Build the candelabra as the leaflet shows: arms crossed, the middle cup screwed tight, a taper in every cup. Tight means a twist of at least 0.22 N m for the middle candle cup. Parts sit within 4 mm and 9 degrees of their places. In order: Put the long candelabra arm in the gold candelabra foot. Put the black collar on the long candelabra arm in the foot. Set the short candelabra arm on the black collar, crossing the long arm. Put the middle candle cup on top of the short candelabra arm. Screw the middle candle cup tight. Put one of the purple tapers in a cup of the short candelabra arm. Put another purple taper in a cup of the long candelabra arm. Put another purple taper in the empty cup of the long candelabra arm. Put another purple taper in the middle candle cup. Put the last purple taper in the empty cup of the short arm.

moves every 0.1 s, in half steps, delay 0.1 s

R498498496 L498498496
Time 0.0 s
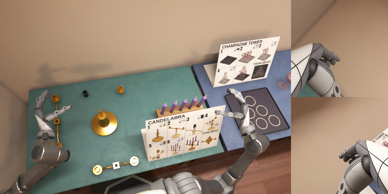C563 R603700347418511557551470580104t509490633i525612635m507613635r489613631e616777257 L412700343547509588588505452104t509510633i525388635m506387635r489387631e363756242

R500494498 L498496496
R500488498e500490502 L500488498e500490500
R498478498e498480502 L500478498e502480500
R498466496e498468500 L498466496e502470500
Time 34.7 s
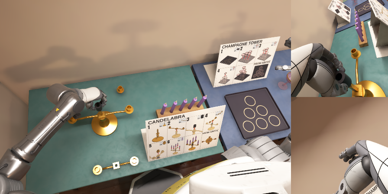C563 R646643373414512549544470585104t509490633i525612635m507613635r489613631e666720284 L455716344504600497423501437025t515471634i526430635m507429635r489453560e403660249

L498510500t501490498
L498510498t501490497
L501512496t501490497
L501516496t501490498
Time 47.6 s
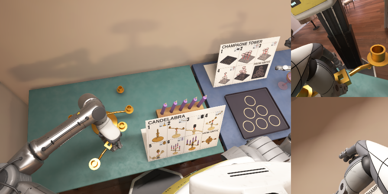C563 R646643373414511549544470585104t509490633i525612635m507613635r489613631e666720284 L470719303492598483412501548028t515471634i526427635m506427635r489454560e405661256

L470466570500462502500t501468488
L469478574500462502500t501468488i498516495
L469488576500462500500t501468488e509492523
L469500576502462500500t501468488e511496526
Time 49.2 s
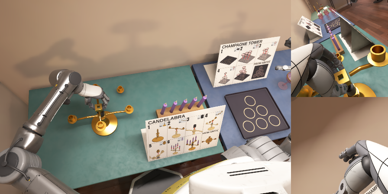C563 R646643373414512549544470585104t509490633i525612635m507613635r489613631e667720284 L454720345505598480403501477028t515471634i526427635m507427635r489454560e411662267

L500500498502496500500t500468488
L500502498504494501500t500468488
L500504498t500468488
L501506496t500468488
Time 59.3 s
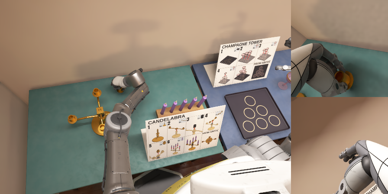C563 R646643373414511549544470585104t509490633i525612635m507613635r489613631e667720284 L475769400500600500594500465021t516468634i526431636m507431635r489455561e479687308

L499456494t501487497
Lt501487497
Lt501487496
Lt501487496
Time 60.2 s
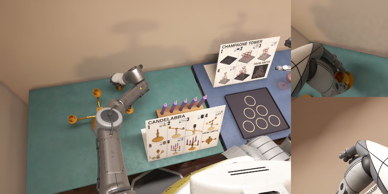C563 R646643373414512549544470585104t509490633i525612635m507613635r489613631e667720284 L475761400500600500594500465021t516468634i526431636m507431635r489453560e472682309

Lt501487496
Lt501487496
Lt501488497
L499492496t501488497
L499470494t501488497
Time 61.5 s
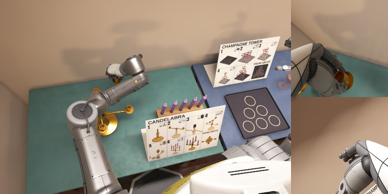C563 R646643373414511549544470585104t509490633i525612635m507613635r489613631e666720284 L471725391499600502594501465021t516468634i526431636m507431635r489453560e447659305

L474412424t501488497e434448464
L470432411498500500500t501488497e430462452
L468446400t501488497e429450446
Re500500502 L463472392498500500500t501488497e430450438
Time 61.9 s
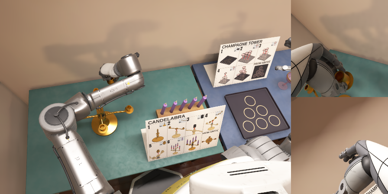C563 R646643373414511549544470585104t509490633i525612635m507613635r489613631e666720284 L466709376499600502594502465021t516468634i526431636m507431635r489453560e431649294

L461494387t501488497e433474434
L463510392498500500500t501488497e437494431
L466526396t501488497e444508436
L472532415t501488497e459514446
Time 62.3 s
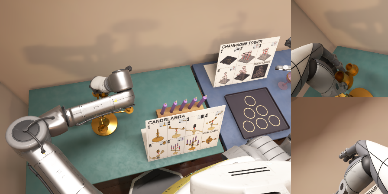C563 R646643373414511549544470585104t509490633i525612635m507613635r489613631e666720284 L459708357499600503594502465021t516468634i526431636m507431635r489453560e421646283

L480522441t501488497e475512464
L491516466t501488497e488506484
Lt501488497
Lt500488497
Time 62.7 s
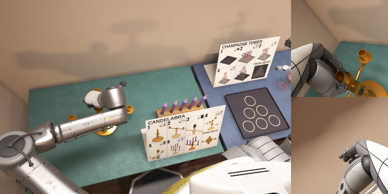C563 R646643373414511549544470585104t509490633i525612635m507613635r489613631e667720284 L455713344499600502594502465021t516468634i526431636m507431635r489453560e414648275

Lt500488497
Lt500488497
Lt500488497
Lt500488497
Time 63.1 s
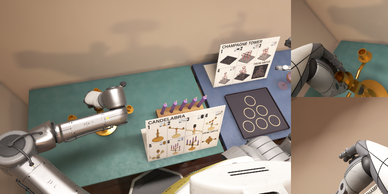C563 R646643373414511549544470585104t509490633i525612635m507613635r489613631e667720284 L455713344499600502594501465021t516468634i526431636m507431635r489453560e414648275

L498500500502500500500t500488497
L498504500t500488497
L498508498t500488497
L498512498t500488497
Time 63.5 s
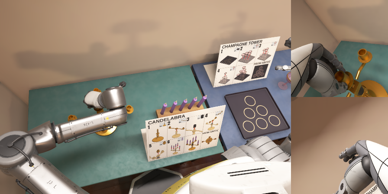C563 R646643373414512549544470585104t509490633i525612635m507613635r489613631e667720284 L454714344499600502594502465021t516468634i526431636m507431635r489453560e414649275

L499514496t500488497
L501512496t500488497
L501510496t500488497
L499508496t500488497
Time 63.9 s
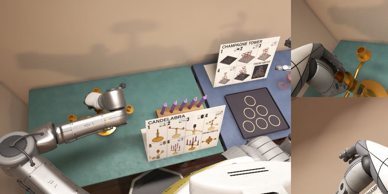C563 R646643373414512549544470585104t509490633i525612635m507613635r489613631e667720284 L454717344499600502594502465021t516468634i526431636m507431635r489453560e414651275

Lt500488497
L499498496t500488497
Lt500488497
Lt500488497
L498498498500508500500t500488497
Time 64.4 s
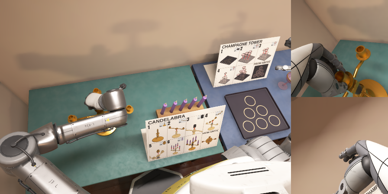C563 R646643373414512549544470585104t509490633i525612635m507613635r489613631e667720284 L454718344499600502594502465021t515468634i526431636m507431635r489453560e414651275

L498498498496520499500t500487497
L498498498496542497500t500487497
L496498497498566498500t500487497e471484451
L497498495500584498500t500487497
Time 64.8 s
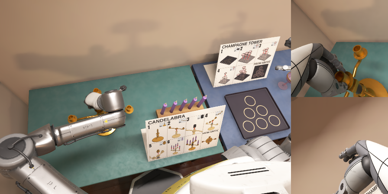C563 R646643373414511549544470585104t509490633i525612635m507613635r489613631e667720284 L454718344500600500587500451021t515468634i526431636m507431635r489453560e412650272

L499500496500590500500t500487497e462480428
L499500496500592500500t500488497m500504499
L499498496500592498500t500489497m500503499
L499500496503592496500t500489497e482472441
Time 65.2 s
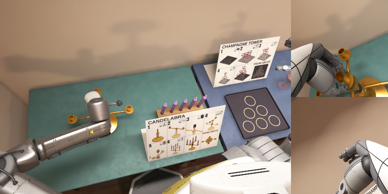C563 R646643373414511549544470585104t509490633i525612635m507613635r489613631e666720284 L454718344499600499535499406021t515468634i526431636m507431635r489453560e404645255

L499500496503592496500t500490497i499507498
L499498496500584498500t500490497
L498498498500570498500t500489497m500504499
L500500498502546498500t500495499i499504499m500502500e507454507
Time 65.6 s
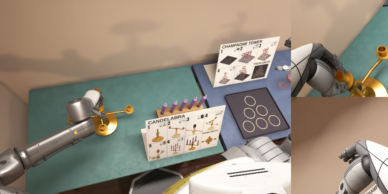C563 R646643373414512549544470585104t509490633i525612635m507613635r489613631e667720284 L454718344499600499474499403021t516468634i526431636m506431635r489453560e403635250

L498500498502516498500t500500501i499500500m500500501
L499500496500488498500t500501500i500499500m500499500
L499500496498464500500i500499500
L499502496498438500500t500500499i500499500m500499499
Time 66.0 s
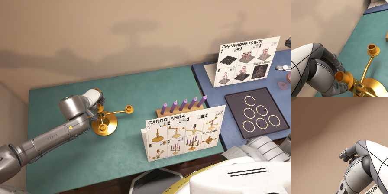C563 R646643373414511549544470585104t509490633i525612635m507613635r489613631e667720284 L454718344500600500465500406023t515470635i526430636m506430636r489453560e403633250

L500500498500410500500t500501500i500499500m500499500
L500500498502392500500t499505500i500495500m500495500e512556544
L500498498502384502500t499506500i500493499m500492500r500502505
L500498498502384502500t501495500i500505499m500504500r500504511e536530592
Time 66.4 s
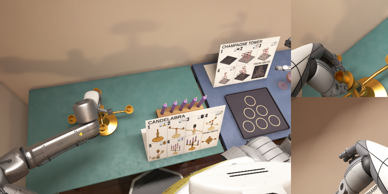C563 R646643373414512549544470585104t509490633i525612635m507613635r489613631e667720284 L454718344501600499523499403027t515471634i526428636m506428635r489453560e403645253

L502498498500384502500t501494500i500507500m500505500r500503510
L502498498499400504500i500505500m500505500e546518589
L502498498497428504500t500499500i499501500m500504500
L500498498497470504500t500496499i499503499m500502499
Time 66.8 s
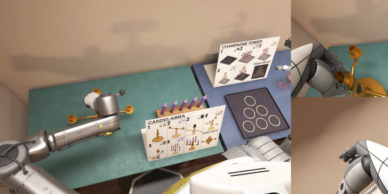C563 R646643373414512549544470585104t509490633i525612635m507613635r489613631e667720284 L454718344501600501589499454024t515470635i526430636m506429635r489457571e413651273

L498496498498516502500t501491498i499506499m500504499r500500498
L499498496500558502500t501486496i499507498m500505497r500500497
L499498496500590500500t501488497i499505499m500504499r500500497e461478432
L499498496500608500500t501488497i499506499m500504499r500500497
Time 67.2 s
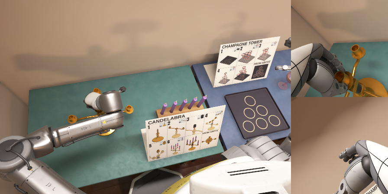C563 R646643373414512549544470585104t509490633i525612635m507613635r489613631e667720284 L454718344500600500578500438021t515469634i526431636m506431635r489457569e409649266

L499496496500614498500t501487496i499507498m500504498r500500497e462468410
L499498496502614498500t501487496m500505498r500500497
L499498496502614498500t501487497r500499497
L499498496501602496500t501487497r500499497e494442469
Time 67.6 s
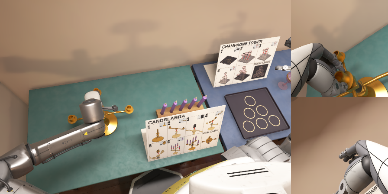C563 R646643373414511549544470585104t509490633i525612635m507613635r489613631e667720284 L454719344499600499510499400021t516468634i525430636m507431635r489456565e403642251

L500496498501580496500t500488497i499508498r500499497
L500496498503548496500t500494498i500504499m500503499r500500499
L500496498502518498500t500500499i500501500m500501500r500501502
L501498496500490500500i500499500m500499500
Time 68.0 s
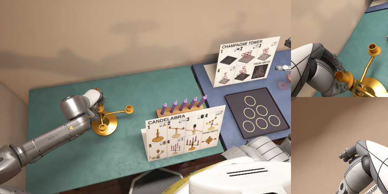C563 R646643373414511549544470585104t509490633i525612635m507613635r489613631e667720284 L454718344500600500462500408022t515469634i526430636m507431635r489456563e404633250

L501498496500464500500t500500499i500499500m500499500
L501498496500438500500t500500501i500498500m500499500e494548499
L499498496500410500500t500501500m500499500
L500498498502390500500t499504500i500495500m500496499e514554546
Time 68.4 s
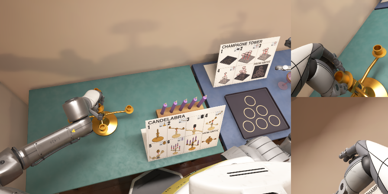C563 R646643373414512549544470585104t509490633i525612635m507613635r489613631e667720284 L454718344500600499484499401025t515470634i526429636m507428636r489456565e403639249

L500500500502384500500t499505500i500495500m500494500r500500503
L500498500502384502500t501496500i500502499m500504500r500500507e536530590
L500498498500384502500t501495500i500502499m500504500r500500506
L500498498499400504500t501495500i500501500m500505500e548520592
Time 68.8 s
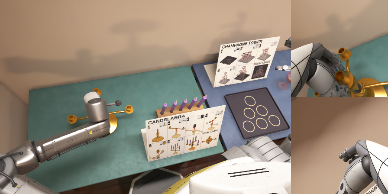C563 R646643373414512549544470585104t509490633i525612635m507613635r489613631e666720284 L454718344502600501568499427028t515471634i526426635m507427635r489457570e409650266

L500498498497428504500t500501500m500504500
L500496498497470504500t500496499i500501500m500502499
L499498496500514502500t501491498i499505499m500504498r500500497
L499498496500556502500t501489498i499506499m500504498
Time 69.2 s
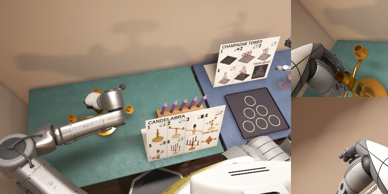C563 R646643373414512549544470585104t509490633i525612635m507613635r489613631e666720284 L454718344501600500592499460026t515471634i526426636m507430636r489457571e413651273

L497498495500588500500t500491498i499503499r500500497e463480434
L496498497500606500500t500491497i500502499m500505498r500500497
L496498497502614500500t500490497i500502499r500500497e460468410
L499498496502616498500t500489497r500500497
